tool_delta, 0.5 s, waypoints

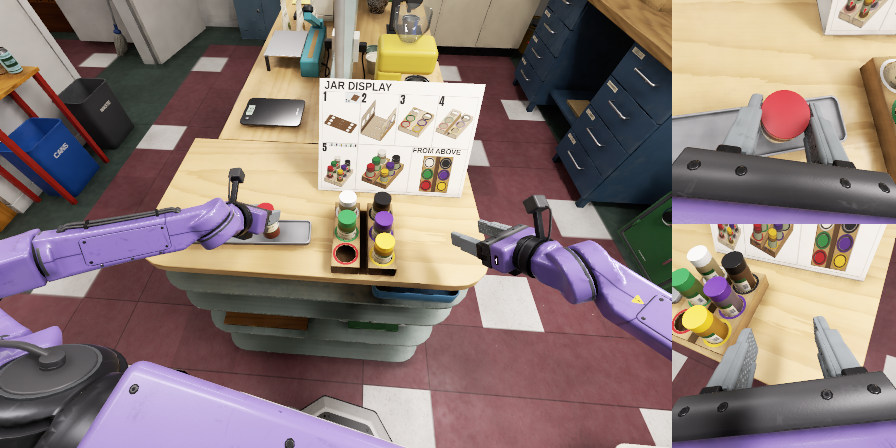R 280 508 348, -35 59 73, 90 0 43, 60. L -172 572 451, 22 71 67, 95 0 -32, 45. Base. Camera 661, 0 81 59, 100 0 0

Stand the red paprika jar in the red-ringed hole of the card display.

R500500500 L529522469497500503490 B500500500
